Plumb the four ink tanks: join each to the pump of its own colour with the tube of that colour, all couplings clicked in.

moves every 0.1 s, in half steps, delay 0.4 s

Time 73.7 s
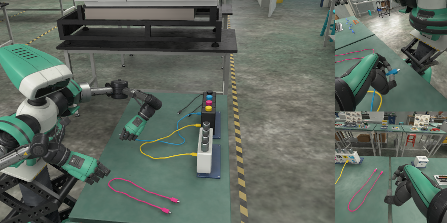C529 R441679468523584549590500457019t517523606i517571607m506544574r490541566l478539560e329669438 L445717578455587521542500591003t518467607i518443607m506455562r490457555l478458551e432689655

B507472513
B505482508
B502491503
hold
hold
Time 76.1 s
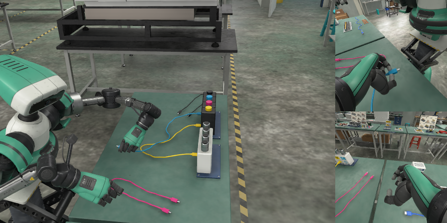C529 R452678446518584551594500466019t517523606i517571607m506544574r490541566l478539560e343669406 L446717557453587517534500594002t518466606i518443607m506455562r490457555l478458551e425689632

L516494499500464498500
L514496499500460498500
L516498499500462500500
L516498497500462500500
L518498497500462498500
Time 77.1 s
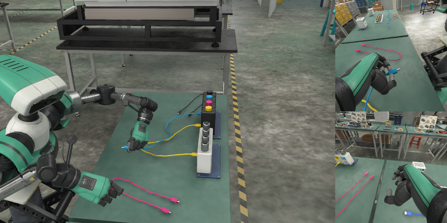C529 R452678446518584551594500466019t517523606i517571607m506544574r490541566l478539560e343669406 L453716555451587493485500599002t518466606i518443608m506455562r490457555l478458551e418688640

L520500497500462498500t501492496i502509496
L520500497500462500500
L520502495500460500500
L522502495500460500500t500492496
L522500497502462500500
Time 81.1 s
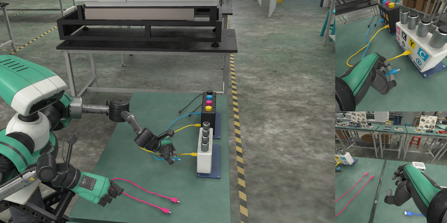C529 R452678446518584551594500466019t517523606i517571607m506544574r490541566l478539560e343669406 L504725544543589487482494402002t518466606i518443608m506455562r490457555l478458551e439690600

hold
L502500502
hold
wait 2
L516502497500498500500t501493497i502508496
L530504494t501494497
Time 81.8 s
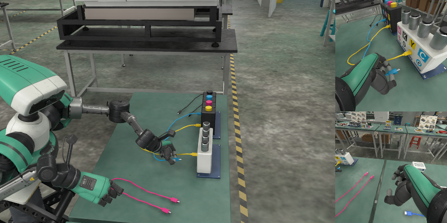C529 R452678446518584551594500466019t517523606i517571607m506544574r490541566l478539560e343669406 L504725544544589488484495401002t518466606i518443608m506455562r490457555l478458551e439690598

L530504494500498500500t501495497i501507496e503488478
L520502497e503490486
L510498501t501494497
L504500500t500496498i501506497
L502500500
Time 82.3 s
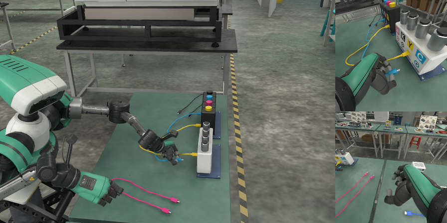C529 R452678446518584551594500466019t517523606i517571607m506544574r490541566l478539560e343669406 L507726543544589488485495401002t518466606i519443608m506455562r490457555l478458551e440690596

hold
hold
hold
hold
hold
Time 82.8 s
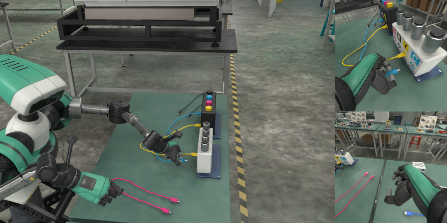C529 R452678446518584551594500466019t517523606i517571607m506544574r490541566l478539560e343669406 L511726543544589488485495401003t518467606i518443608m506455562r490457555l478458551e440689594

L498498500
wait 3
L518500499502498502500
L534502496502498506500
L538502492
L532500494500500504500t501495497
L524498495t501494497i502508496
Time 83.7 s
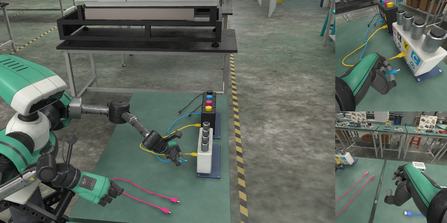C529 R452678446518584551594500466019t517523606i517571607m506544574r490541566l478539560e343669406 L511726543544589489485495401003t518467607i518443608m506455562r490457555l478458551e440689594

L516498497t501495497i501507496
L512498499t501496498i501506497
L510498501
L508498498
L506498498t500496498
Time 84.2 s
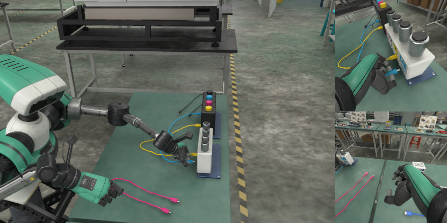C529 R452678446518584551594500466019t517523606i517571607m506544574r490541566l478539560e343669406 L519727542540591490486495401003t518467606i519443608m506455562r490457555l478458551e441687586

L506498500
L506500500
Lt501495498
Lt501494497i501507496
Lt502493496i502508495
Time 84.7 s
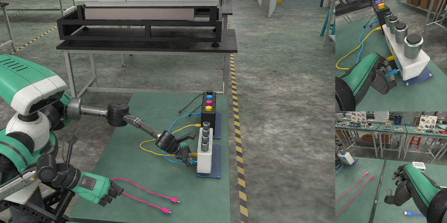C529 R452678446518584551594500466019t517523606i517571607m506544574r490541566l478539560e343669406 L521726541540591490486495401003t518467607i518443608m506455562r490457555l478458551e441686583

Lt502492496i502509495
Lt502489494i502512493m500500501r500500501
L504496498500496504500t502483490i503517489l500500501
L508494496502494508500t502482490i501518488
L510494493502494508500t503481489i499519487
L512496493502492506500t505482490
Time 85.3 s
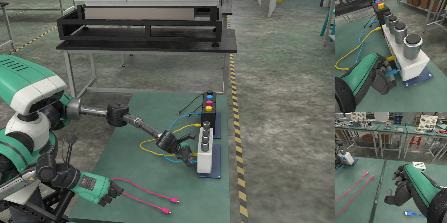C529 R452678446518584551594500466019t517523606i517571607m506544574r490541566l478539560e343669406 L522726541541591490486495401002t518466606i519443607m506455562r490457555l478458551e441686583

L516496495500492502500
L516498495500494500500
L514500497
hold
L506498498500504500500
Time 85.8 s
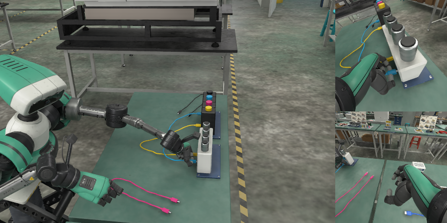C529 R451678446518584551594500466019t517523606i517571607m506544574r490541566l478539560e343669406 L523726541536593492492495400001t515465605i519443608m506455563r490457556l478458551e440684576

L504498500500506500500
hold
hold
L504498498500502500500
hold
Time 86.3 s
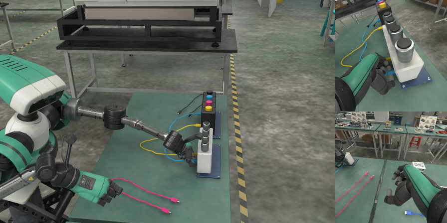C529 R451678446519584551594500466019t517523606i517571607m506544574r490541566l478539560e343669406 L524726541536593493494495400001t515465605i519443608m506455563r490457556l478458551e439683572

hold
Lt505486493i503515491
Lt502495498i501505497
Lt500501500i501500500
Li500499500
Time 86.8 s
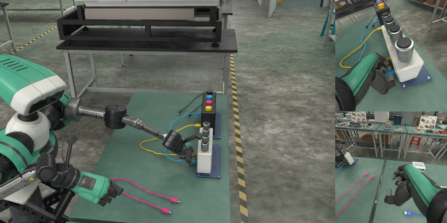C529 R451678446518584551594500466019t517523606i517571607m506544574r490541566l478539560e343669406 L524726541536593493492495400001t515465606i519443608m506455563r490457556l478458551e440683573

Lt500502501i500499500
Lt500503501i499499500
Lt500506501i499494499m500500502r500501501l500501501
Lt501510500i499488499m500501505r500502504
Lt502508500m500502507r500501504l501501503
L498500502t502503499i499494500m500501507r500501503l501502506
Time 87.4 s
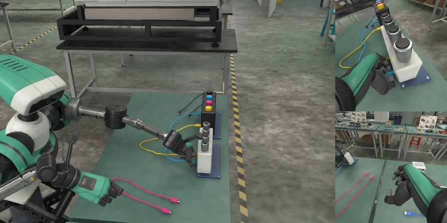C529 R452678446518584551594500466019t517523606i517571607m506544574r490541566l478539560e343669406 L525726541536593492492495400004t515467606i519440608m506455563r490457556l478458551e440683573

Li499497501m500500506r500501506
Li499497501r500501505l500500503
L500500504l500500502
L498496502
L496488502r500500501
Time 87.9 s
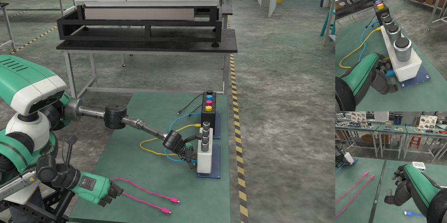C529 R452678446518584551594500466019t517523606i517571607m506544574r490541566l478539560e343669406 L524726540536593492491495400018t517477606i517431607m506457571r490459561l478460556e440683573

L496478502
L494466502i499500500
L488456501i500502500
L478450501
L461452488500506498500e506484538
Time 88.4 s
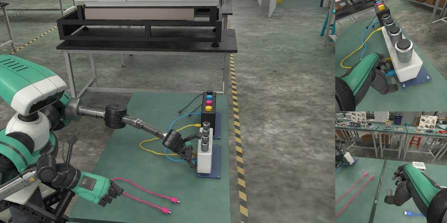C529 R452678446518584551594500466019t517523606i517571607m506544574r490541566l478539560e343669406 L524724541536593493492495400019t517476606i517428608m506456574r490460566l478461559e440683574

L445458475500514496500
L438468455502520494500e502488530
L441476437502520492500e500482508
L450486423500520492500e499486484
L461500416500522494500e498498470
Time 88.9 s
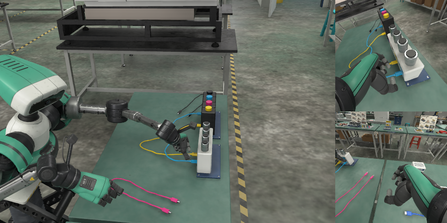C529 R452679446518584551594500466019t517523606i517571607m506544574r490541566l478539560e343669406 L518713539537593491489495401018t517476606i517430608m506456574r490460566l478461559e441679579

L471512412500522494500
L479524413500520494500
L487536415498520492500
L490546417498520492500e489516453
L494556426498518494500e488514455
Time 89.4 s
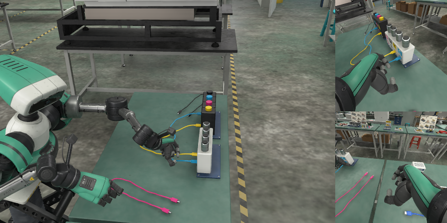C529 R452678446518584551594500466019t517523606i517571607m506544574r490541566l478539560e343669406 L505709521541590485470498405018t517476606i517430608m506456574r490460566l478461559e441677580

L494562434498516494500e486518459
L494560456498510496500
L493546476
L495528490
L498512496
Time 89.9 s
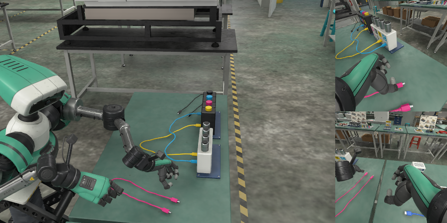C529 R452678446518584551594500466019t517523606i517571607m506544574r490541566l478539560e343669406 L502721499543588478454500411018t517476606i517430608m506456574r490460566l478461559e438680567

L500504498
hold
hold
hold
L502518500t501496501i501505500
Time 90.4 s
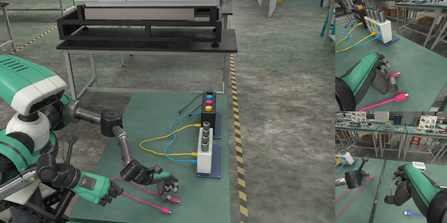C529 R452678446518584551594500466019t517523606i517571607m506544574r490541566l478539560e343669406 L501729494544587476452500413018t517476606i517430608m506456574r490460566l478461559e436685562

L502536498
L500538498t500496500i500505500
L500526498i500505500
L498516496t500498500i501505500
L496510496t500498500i501505500
L498510496t499497500i500505500
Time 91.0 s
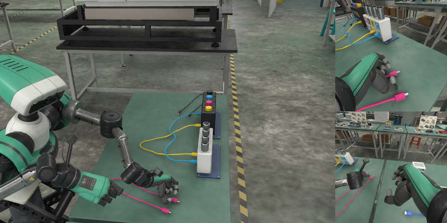C529 R452678446518584551594500466019t517523606i517571607m506544574r490541566l478539560e343669406 L501733493543587476451500413013t518473607i518434608m506456574r490460566l478461559e436687561

L498510496t499497501i500504501
Lt499501500i499500500
L500510498t500494497i501507497m500500499r500500499l501500499
Lt501486494i503513493m500500497r500500497l501500497
Lt501481491i503517490m500500497
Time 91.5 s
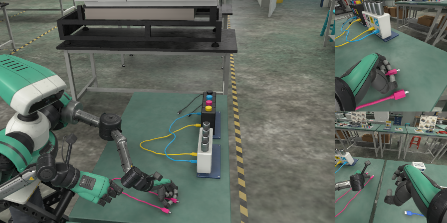C529 R451678446518584551594500466019t517523606i517571607m506544574r490541566l478539560e343669406 L501736493544587476452500412006t518469606i519440607m506456574r490460566l478461559e435689560

Lm500500497r500500497
Lt501482491i499516491m500500497r500500497l501500498
Lm500500497r500500497l501499498
Lm500500497r500500497l500499498
L502506502m500500497r500500497l500500498
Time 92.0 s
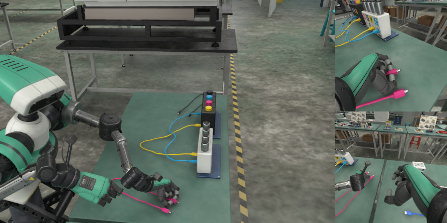C529 R451678446518584551594500466019t517523606i517571607m506544574r490541566l478539560e343669406 L501736492544587476451500413002t519467605i523443606m506456571r490460564l479461557e435689560

L500504502t501482490m500500497l500500498
L500498502i503517490m500500497r500499498l500499498
L500488504
L503472524500498500500e513482527
L504462544500496500500t502486493i503514493m500499498r499499498l500499499
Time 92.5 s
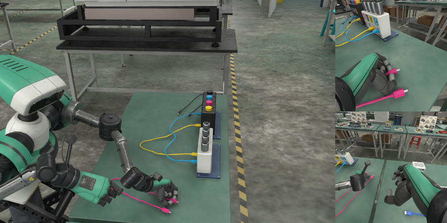C529 R451678446519584551594500466019t517523606i517571607m506544574r490541566l478539560e343669406 L501736492544587475451500413001t519466605i519443606m506456566r491460560l479460554e435689560

L504472538t502490495i502511495
Lt502487493i503513493m500499499
Lt501488493i502512494r500498499
Lt501492495i502508496l500500499
hold
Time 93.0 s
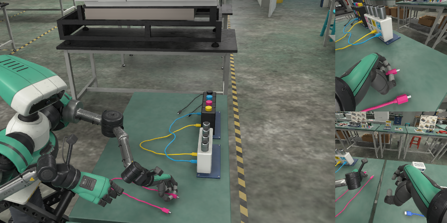C529 R452678446518584551594500466019t517523606i517571607m506544574r490541566l478539560e343669406 L501732497544587476453500412001t517466606i519443607m506456563r490459557l479459552e437686565

hold
L502482530500498500500t501493496
L505466558500496502500t501494497i500507497l500500501
L507460587498494502500
L509466601498492502500t501492496i501508497e513484591
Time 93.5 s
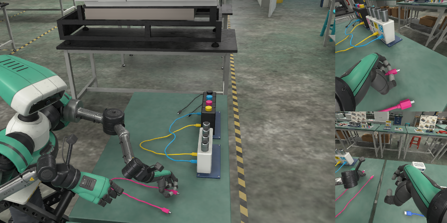C529 R452678446518584551594500466019t517523606i517571607m506544574r490541566l478539560e343669406 L502730499544587477453500412002t518466606i519442607m506455562r490457555l478458550e438686566

L508472609498490502500t501491495i502508496e509484595
L508478609500490502500t501490494i502509495e501488594
L508488609500492504500t501489494i501510495e495496592
L508488609500492502500t502488494i501511495e487496589
L508492609500492502500i501510495e481498589
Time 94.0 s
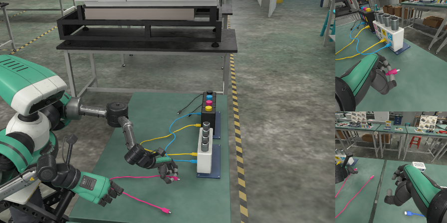C529 R452678446518584551594500466019t517523606i517571607m506544574r490541566l478539560e343669406 L503723515544587477457498410003t518467607i519443607m506455562r490457556l478458551e441683582

L508492609500494502500t501492496i501507497e477496585
L508496609500494502500t501493496i501506497l501500500e473498583
L508496609500492502500t501495497i501504498e468496578
L508498609498492502500e464498574
L508498611498492502500t500495497e460496572
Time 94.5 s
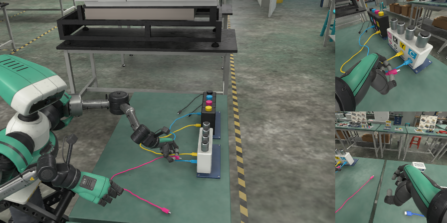C529 R452678446518584551594500466019t517523606i517571607m506544574r490541566l478539560e343669406 L505719543544587480464497407003t518467607i519443607m506455562r490457556l478458551e439681606

L508500613500494502500e458498566
L508498613500494502500e454496564
L508500613500494502500e453496558
L510504613500492502500e455498550
L514504609498492502500e460496542
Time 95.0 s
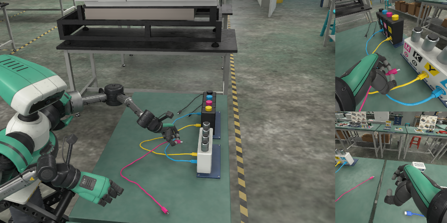C529 R452678446518584551594500466019t517523606i517571607m506544574r490541566l478539560e343669406 L507719572544588481469495405003t518467607i519442608m506455562r490457556l478458551e430681627

L514506605498492502500
L518508607498492502500
L522512607500490502500
L528518606498490500500
L535522596498490500500t501494497i501506498
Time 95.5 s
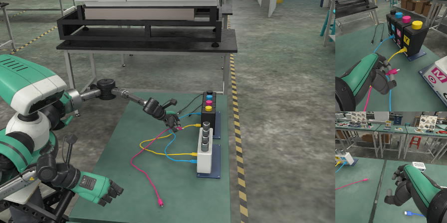C529 R452678446518584551594500466019t517523606i517571607m506544574r490541566l478539560e343669406 L510720601544588483475494403003t518467607i519442608m506455562r490457556l478458551e418680641

L539518564500492500500t501493496i501507497
L538510530500496500500t501492495i501508496e523498481
L530506508t500491495i501509495
L518502505t501490495i502510495
L510502503t501491495i502509496
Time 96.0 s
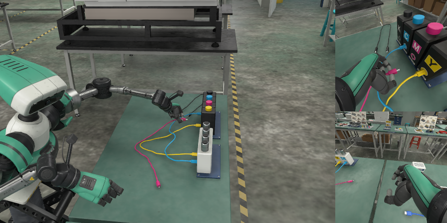C529 R452678446518584551594500466019t517523606i517571607m506544574r490541566l478539560e343669406 L517724629543589485484491402003t518467607i519442608m506455562r490457556l478458551e413681646

Lt500494497i501505498
Lt500495497
Lt500495498
L500500500
hold
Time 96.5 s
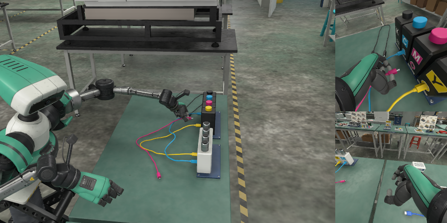C529 R452678446518584551594500466019t517523606i517571607m506544574r490541566l478539560e343669406 L523725634544589486485491401002t518466606i519443607m506455562r490457556l478458551e417681642

hold
hold
hold
hold
hold
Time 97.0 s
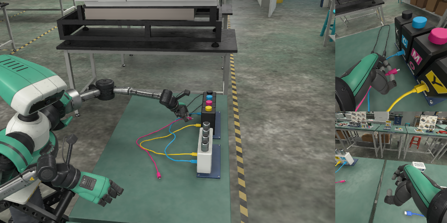C529 R452678446518584551594500466019t517523606i517571607m506544574r490541566l478539560e343669406 L524726634544589486485491401003t518467607i519442608m506455562r490457556l478458551e417681642

L518502497
L534504492
L540504492
L534502494t500494496
L524500497t500495497
L514498499
L510496501
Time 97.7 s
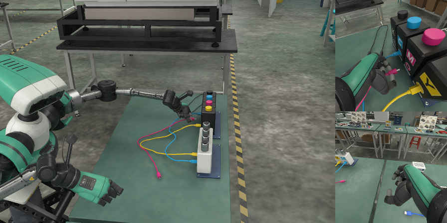C529 R452678446518584551594500466019t517523606i517571607m506544574r490541566l478539560e343669406 L528726633543589486485491401003t518467607i519442608m506455562r490457556l478458551e420682639

L508498500
L506500498
L506500498
L506498500
L506498500
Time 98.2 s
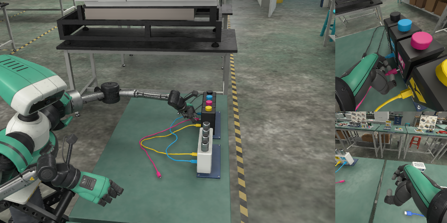C529 R452678446518584551594500466019t517523606i517571607m506544574r490541566l478539560e343669406 L533726632544589486485491401003t518467607i519442608m506455562r490457556l478458551e425682634

hold
Lt501494497i501507497
Lt501492496
Li502509496
L502500500500500502500t502488494i502511494m500500501
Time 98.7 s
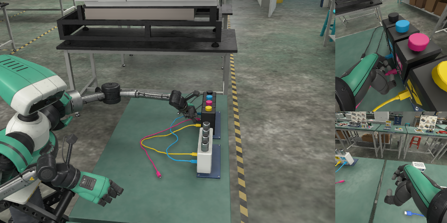C529 R451678446518584551594500466019t517523606i517571607m506544574r490541566l478539560e343669406 L535726632544589486485491401003t517467606i519442608m506455562r490457556l478458551e426682632

L504498498502498504500t503483490i504516490r500500501
L506496496502496508500t503481489i504517489
L510498495502494508500t503481489i504518489
L514498495500494506500r500500499
L516498495500494502500
L516498493500496500500
L516498493500498500500
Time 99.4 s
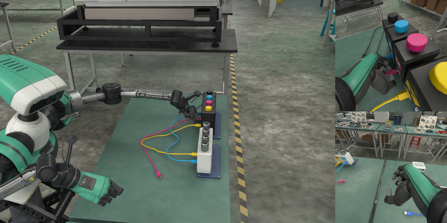C529 R451678446518584551594500466019t517523606i517571607m506544574r490541566l478539560e343669406 L535726632541590487487492401002t517466606i518443607m506455563r490457556l478458551e428682630

hold
L510498495500504500500
L508498496500506500500
L508500496500506500500
hold
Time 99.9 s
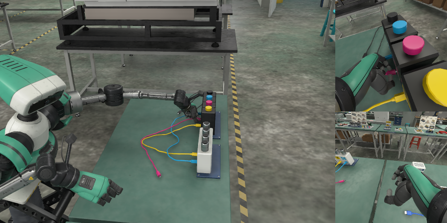C529 R451678446519584551594500466019t517523606i517571607m506544574r490541566l478539560e343669406 L536726632539591489493491401001t514465605i519443607m506455563r490457556l478458551e431681625

hold
L506498494t505486493i503514492
L504498494t502495498i501505498
Lt500501500i500501500
Li500499500
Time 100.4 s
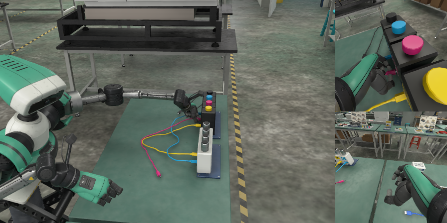C529 R451678446519584551594500466019t517523606i517571607m506544574r490541566l478539560e343669406 L536726632539591488490491401001t514465605i519443607m506455563r490457556l478458551e431682626

Lt500502500i500499499
Lt500503501i500499499
L492500502500502500500t500504500i500498499
L480500503500504500500
L474500505500504500500t501501499i500497500m500500501r500500501l500500501
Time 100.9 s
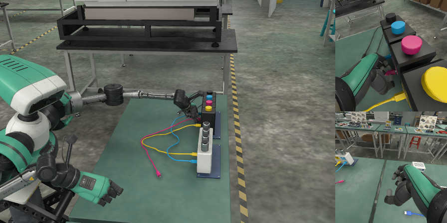C529 R451678446519584551594500466019t517523606i517571607m506544574r490541566l478539560e343669406 L537726631539591488490491401003t513466606i518441608m506455563r490457556l478458551e431681626

L476500505500504500500t502499500m500501505r500502504l500502504
L486500503t503499501m500500506r500501504l500501503e487494517
Lm500500506r500502506l501502505
Lt502500500m500500505l500500503
Lt501500500m500501505r500500503l500500503
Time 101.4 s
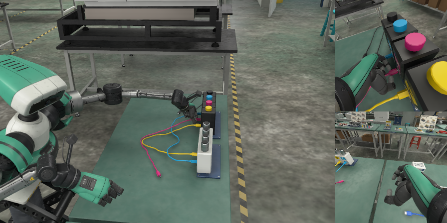C529 R452678446518584551594500466019t517523606i517571607m506544574r490541566l478539560e343669406 L534726632539591487487492401009t513470605i518438607m506455563r490457556l478458551e428682630

Lt501500500r500500502l500500502
Lt501497500i500502500r500500503l501501503
Lt500495500i500505500
hold
L498498500t500502500i500505500
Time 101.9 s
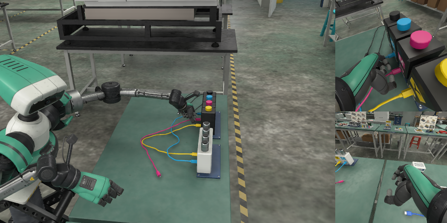C529 R452678446518584551594500466019t517523606i517571607m506544574r490541566l478539560e343669406 L532726632539591487486492401008t517469606i518437608m506456572r490459563l478460557e426681632

Li501505500
Li501505500
Li500505500
Lt500498499i500501499
Lt501492497i501506496m500500498r500500498l500500498
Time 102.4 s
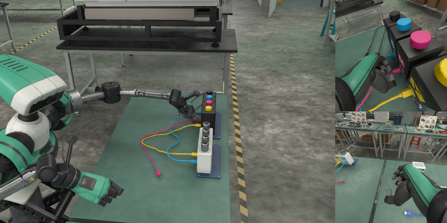C529 R452678446518584551594500466019t517523606i517571607m506544574r490541566l478539560e343669406 L532726632539591487486491401002t517466606i518441608m506456574r490459566l479461560e426681632

Lt502486493i503511491m500500497r500500497
L500500500t502487494i503512492m500500497l501500497
Lt502487493i503514491m500500497r500500497
L500502500t502486493i503515491m500500497r500500497l501499497
Lm500500497
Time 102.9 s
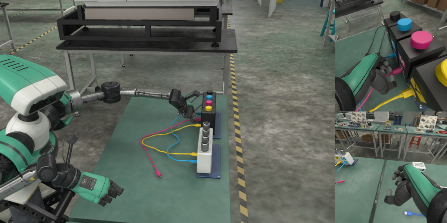C529 R452678446518584551594500466019t517523606i517571607m506544574r490541566l478539560e343669406 L532726632539591487486491401002t517468606i519445608m506456574r490459566l479461559e426681632

Lm500500497r500500497l500500498
Lt502485492i504517489m500500497l500500498
Lt502484491i504517488m500500497r500500497l500500498
Lm500500497l500499498
Lt502483491i504518487m500499498r499499498
